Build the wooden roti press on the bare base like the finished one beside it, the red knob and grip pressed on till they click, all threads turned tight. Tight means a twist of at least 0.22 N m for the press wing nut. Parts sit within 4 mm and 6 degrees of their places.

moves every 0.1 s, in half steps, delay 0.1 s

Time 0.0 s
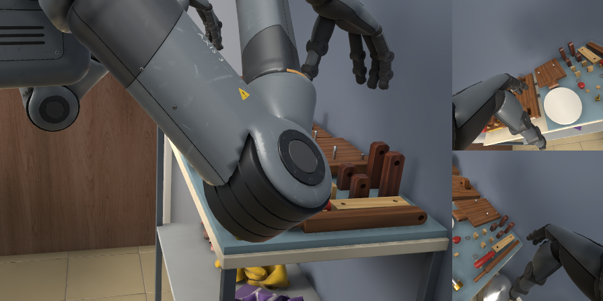C520 R543538440500600501588500548096t517487622i529606624m506607625r482607621e512544357 L485541522500600499412499452096t517513622i529394623m506393625r482393621e423564482

hold
R500506500 L500504500
R500518500e500518500 L500518500e500518500
R500534500e500536500 L500536500e500536500
R500546500e498544498 L500548500e498544498
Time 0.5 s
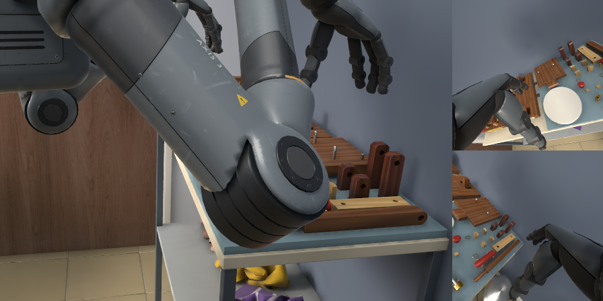C520 R543541440500600501588500548096t517487622i529606624m506607625r482607621e512546357 L485544522500600499412499452096t517513622i529394623m506393625r482393621e423566482

R500550500e495544497 L500550500e493544495
R500546500e497544496 L500546500e495542497
R500540500e500540500 L500540500e500540500
R500536500e502538502 L500536500e505540503
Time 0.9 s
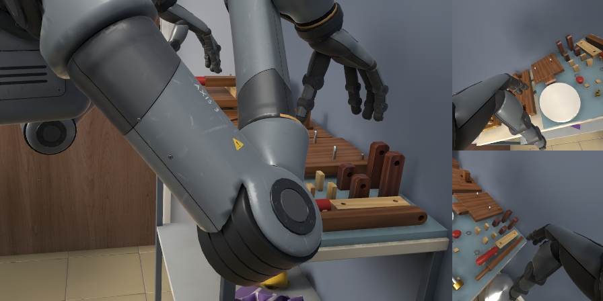C520 R543551440500600501588500548096t517487622i529606623m506607625r482607621e512555356 L485554522500600499412499452096t517513622i529394623m506393625r482393621e422575481

R500524500e507534507 L500524500e511536508
R500508500
hold
hold
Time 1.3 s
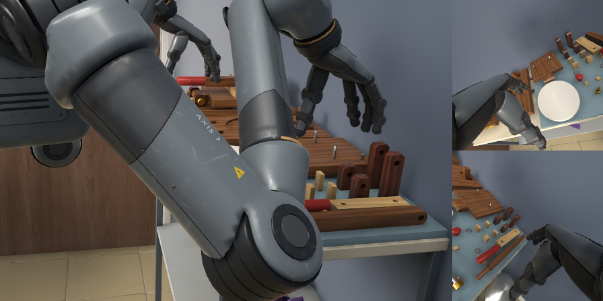C520 R544555440500600501588500548096t517487622i529606623m506607625r482607621e513562357 L485558522500600499412499452096t517513622i529394623m506393625r482393621e423582482

hold
L500502500
B500500501
B500500506
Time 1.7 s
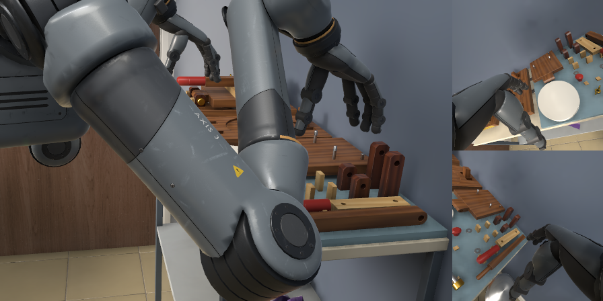C520 R543555440500600501588500548096t517487622i529606623m506607625r482607621e513562357 L485558522500600499412499452096t517513622i529394623m506393625r482393621e423582482

B499500514
B499500523
R498500502 B499500531
L498500502 B498500538
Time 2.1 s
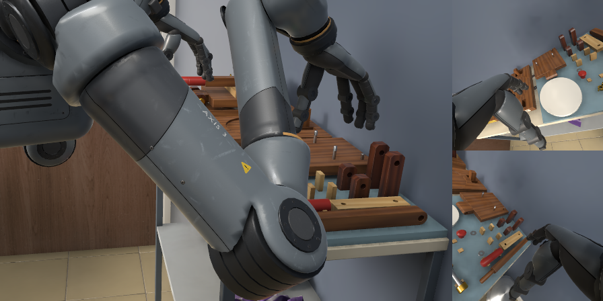C520 R542555446499600501585500552096t517487622i529606623m506607625r482607621e514562360 L480558524500600499415499448096t517513622i529394623m506393625r482393621e420582482

L498500502 B498500545
B498500552
B497500558
R498500502 L498502500e505500493 B496500563
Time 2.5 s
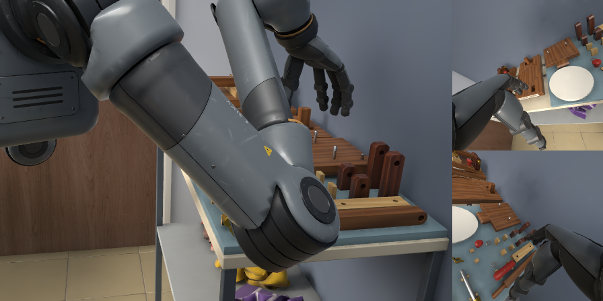C520 R535556462499600501577500564096t517487622i529606623m506607625r482607621e520562373 L463558532500600499423499436096t517513622i529394623m506393625r482393621e411582481

B497500568
B497500573
B496500577
B496500580
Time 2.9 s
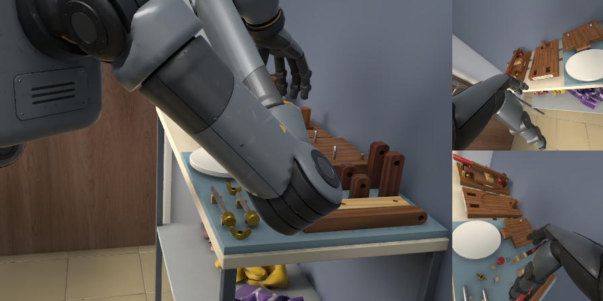C520 R521556485499600500562500578096t517487622i529606623m506607625r482607621e525562393 L436558537500600499438499422096t517513622i529394623m506393625r482393621e397582477

B496500583
B496500584
B496500585
B496500584
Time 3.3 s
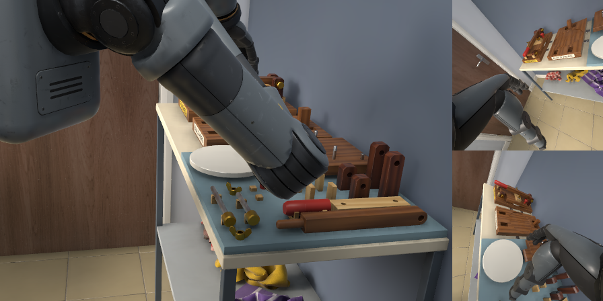C520 R499556507499600500541500591096t517487622i529606623m506607625r482607621e525562418 L404558536500600499459499409096t517513622i529394623m506393625r482393621e381582468

B496500583
B496500581
B496500579
B496500576
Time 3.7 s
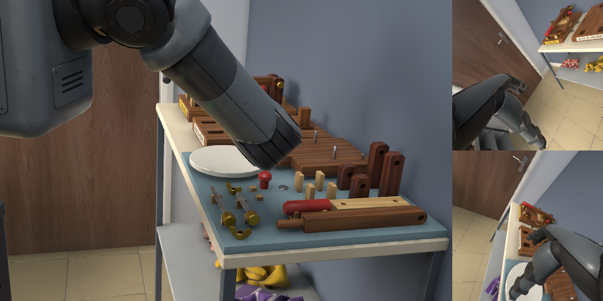C520 R473556522499600500517500598096t517487622i529606623m506607625r482607621e520562443 L373558528500600499483499402096t517513622i529394623m506393625r482393621e368582456

B497500571
B497500566
B497500560
B497500555
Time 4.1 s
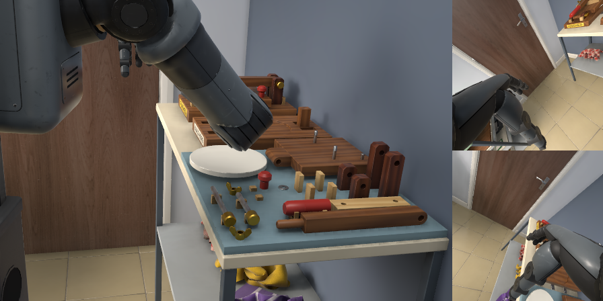C520 R448556531499600500497500600096t517487622i529606623m506607625r482607621e510562464 L349558515501600499503499400096t517513622i529394623m506393625r482393621e359582444

B497500548
B498500541
R502500500 B498500533
L502498502 B499500526
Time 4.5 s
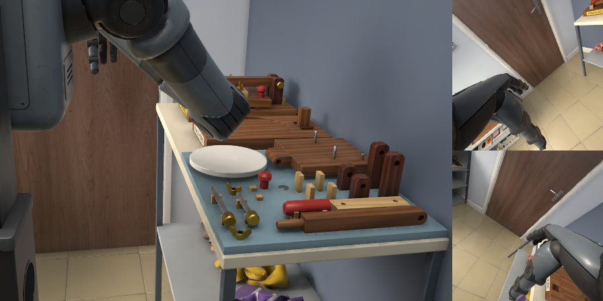C520 R431555533499600500483500598096t517487622i529606623m506607625r482607621e501562476 L335558504501600500517499402096t517513622i529394623m506393625r482393621e354582433

B499500517
R504500499 L502500502e491500497 B500500509
B502500503
B508500502
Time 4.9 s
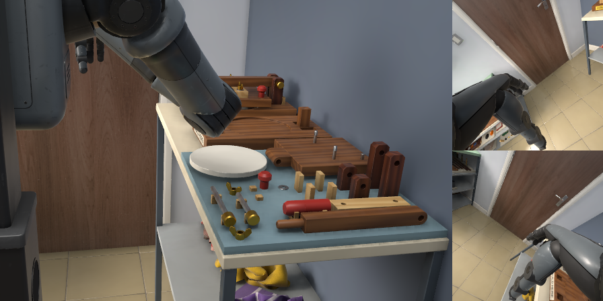C520 R426556533499600500478500598096t517487622i529606623m506607625r482607621e497562480 L331558500501600500522499402096t517513622i529394623m506393625r482393621e352582429

B518500503
B529500505
B538500506
B546500508
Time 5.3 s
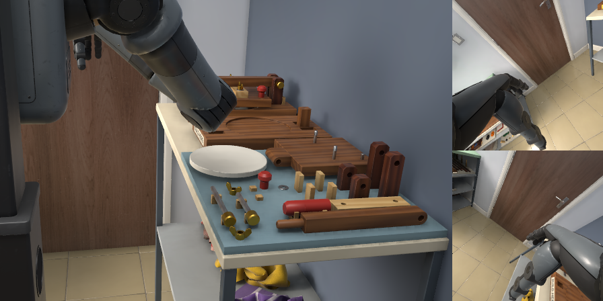C520 R422555542499600500477500597096t517487622i529606623m506607625r482607621e494562488 L328558507501600500523500403096t517513622i529394623m506393625r482393621e350582435

B554500510
B560500511
B564501513
B566501514
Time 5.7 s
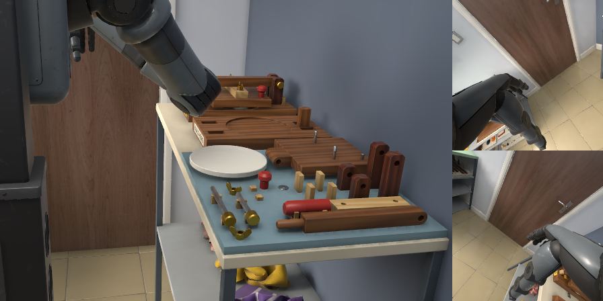C520 R412555565499600500474500597096t517487622i529606623m506607625r482607621e487562512 L319558528501600500526500403096t517513622i529394623m506393625r482393621e344582456

B568501513
B567501511
B565501512
B562501512
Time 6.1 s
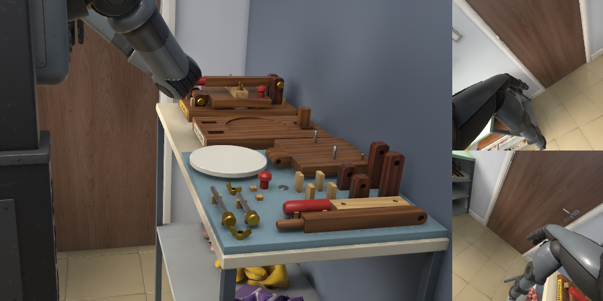C520 R398556594499600500470500595096t517487622i529606623m506607625r482607621e475562543 L307558553501600499530499405096t517513622i529394623m506393625r482393621e335582481

B557500510
R500498498 B550500509
B542500508
B533500508
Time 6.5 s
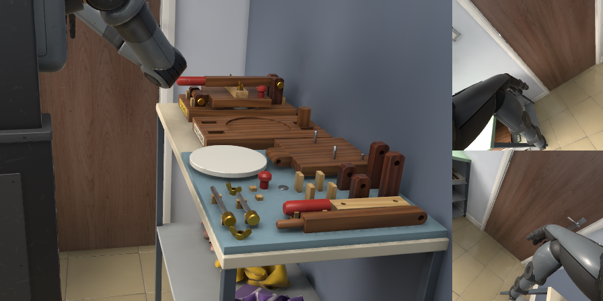C520 R387556617499600499467500594096t517487622i529606623m506607625r482607621e465562569 L297559573501600499533499406096t517513622i529394623m506393625r482393621e326582503

B524500505
B514500503
B505500500
B500500495
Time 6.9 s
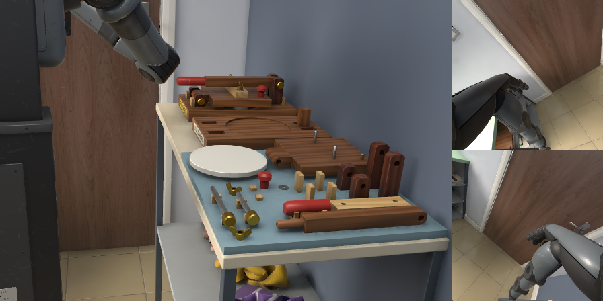C520 R382556625499600499466500594096t517487622i529606623m506607625r482607621e460562581 L293559580501600499534499406096t517513622i529394623m506393625r482393621e322582512

B501500488
B503500480
B504500472
B505500465
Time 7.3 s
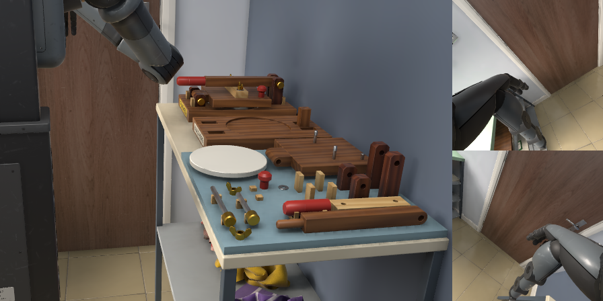C520 R387555625499600500470500595096t517487622i529606623m506607625r482607621e462562580 L296558584501600500530500405096t517513622i529394623m506393625r482393621e323582515

R504500499 L502498502 B506500459
B507500453
L502500500 B508500448
B509500442
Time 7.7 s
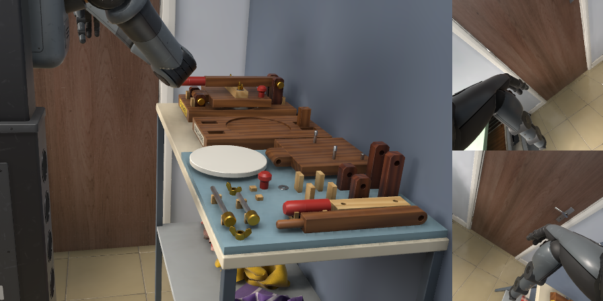C520 R403555627499600500482500598096t517487622i529606623m506607625r482607621e471562572 L307558598501600500518500402096t517513622i529394623m506393625r482393621e324582525

B509499437
B510499431
L502498500 B511499428
B511499424
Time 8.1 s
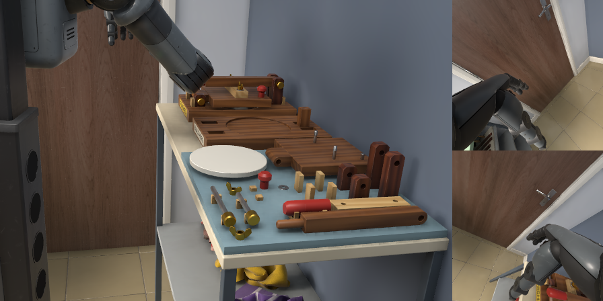C520 R427556626499600500502500600096t517487622i529606623m506607625r482607621e482562560 L327558616501600499498499400096t517513622i529394623m506393625r482393621e330582540

B512499421
R502500500 B512499419
B512499417
B513499415
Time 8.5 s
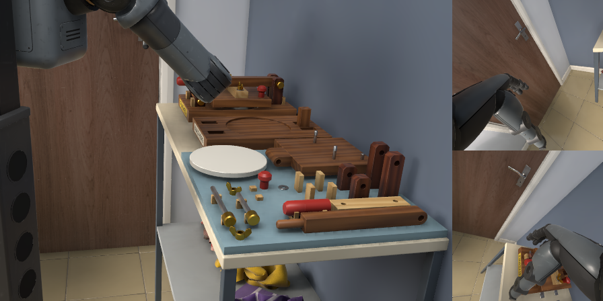C520 R455556619499600500525500597096t517487622i529606623m506607625r482607621e493562541 L356558633500600499475499403096t517513622i529394623m506393625r482393621e340582558

B513499414
L502500500 B513499415
B512499415
B512499417
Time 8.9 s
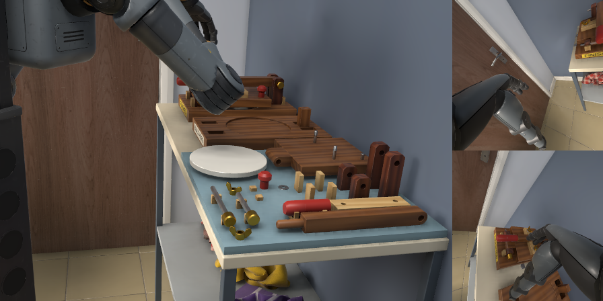C520 R482556603499600500549500587096t517487622i529606623m506607625r482607621e499562519 L390558642500600499451499413096t517513622i529394623m506393625r482393621e355582574

B512499418
B512499421
B512499424
B511499428
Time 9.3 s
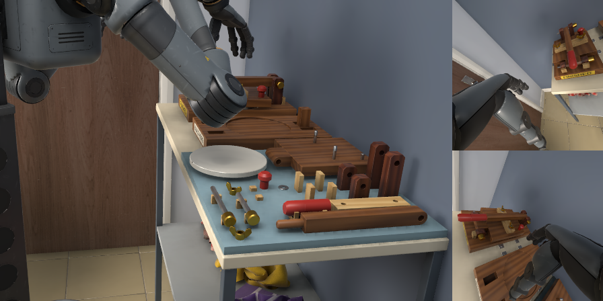C520 R504556582499600501569500573096t517487622i529606623m506607625r482607621e500562496 L423558642500600499432499427096t517513622i529394623m506393625r482393621e374582585

B510499432
B509499437
B509499443
R498500500 L498500500 B508499448
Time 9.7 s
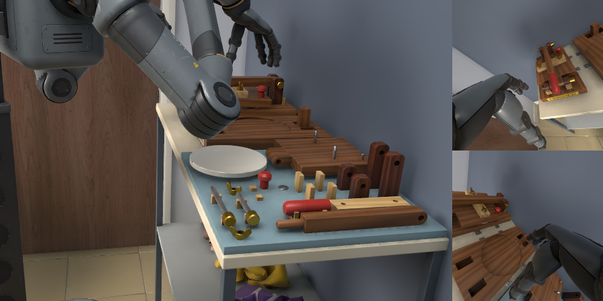C520 R517556562499600501582500558096t517487622i529606623m506607625r482607621e496562478 L451558637500600499418499442096t517513622i529394623m506393625r482393621e391582591

R498500502 B507499454
B506499460
L496498501 B505499467
B504499473
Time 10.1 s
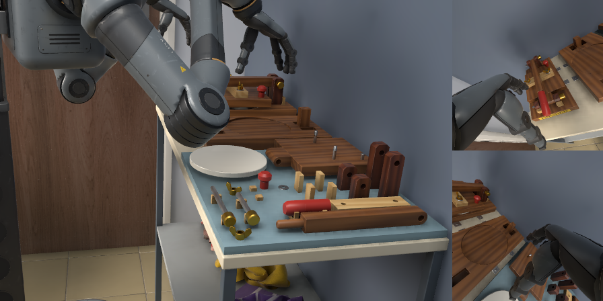C520 R524556547499600501589500546096t517487622i529606623m506607625r482607621e491562466 L468558630500600499411499454096t517513622i529394623m506393625r482393621e404582592

B503499480
R498498502 B502499487
L498500502
R498500502
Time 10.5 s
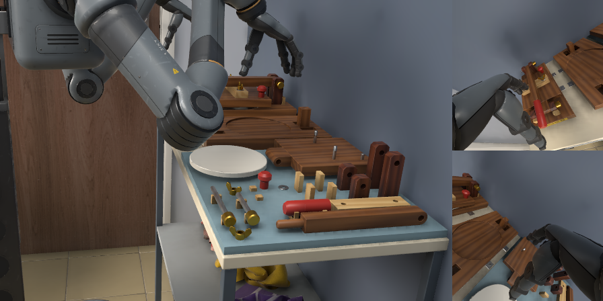C520 R526555541500600501591500541096t517487622i529606623m506607625r482607621e489562461 L474558627500600499409499459096t517513622i529394623m506393625r482393621e409582593

L498500500
hold
hold
B500500500
Rm500496500
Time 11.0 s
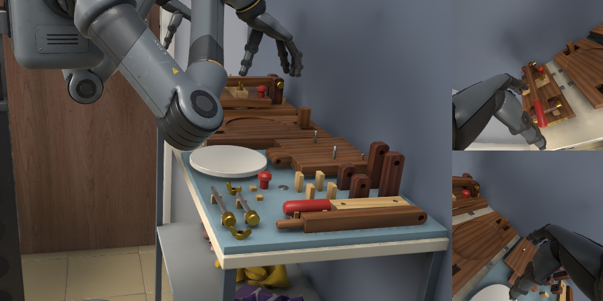C520 R526556541500600501591500541096t517487622i529606623m506607625r482607621e489562461 L474558627500600499409499459096t517513622i529394623m506393625r482393621e409582593

Rm500476498r501485501
Rm500450481r504457493
Ri500499500m500444457r505438466
Rm500464457r503450449
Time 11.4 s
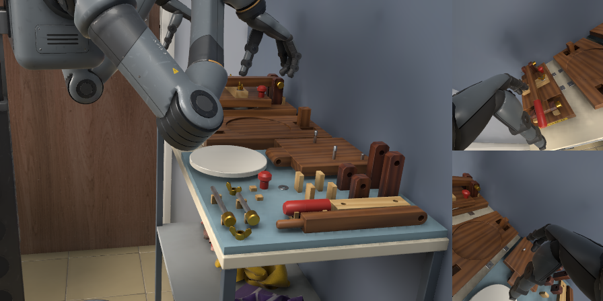C520 R526556541500600501591500541084t517487622i529606624m506569615r485577619e489562461 L474558627500600499409499459096t517513622i529394623m506393625r482393621e409582593

Rm500486472r501476457
Rm500497491
Rm500498495r500499493
Rt500501500i499496501m500499496r500500495
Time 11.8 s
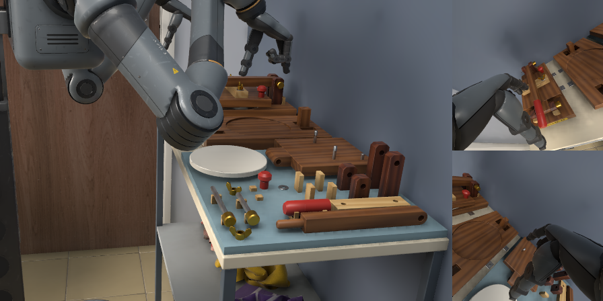C520 R526556541500600501591500541071t517487622i529605624m506544579r487540571e489562461 L474558627500600499409499459096t517513622i529394623m506393625r482393621e409582593

R509508491500502498500t500507502i499488502m500500497 L513502506500510498500e498498514
R521516480497506496500t500512502i498484501r500501498 L532504511499522496500e493496534
R537528468497510494500t500514501i499487500 L554508520499536494500e491490558
R550538456495514493500i499489500 L573512527498548490500e490482579
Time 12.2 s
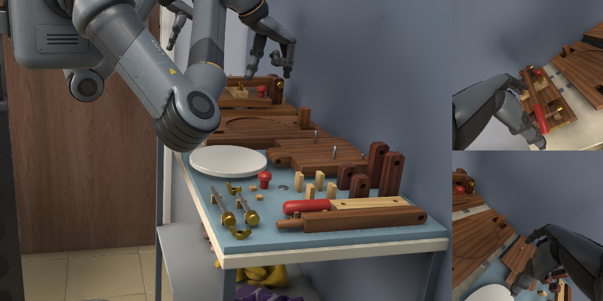C520 R529558538501600500592499539056t517494623i528591625m506544575r487540567e487562459 L479559629501600499405501469096t517513622i529394623m506393625r482393621e409581596

R562548443494518491500t500506500i499489500 L589514534498560488500e510476575
R566554435494522489500i499488500 L597514539498566486500
R563560425492522489500t500502498i499488500 L604514540497568484500
R556562420492522487500t500508499i499488500 L606516540497570484500
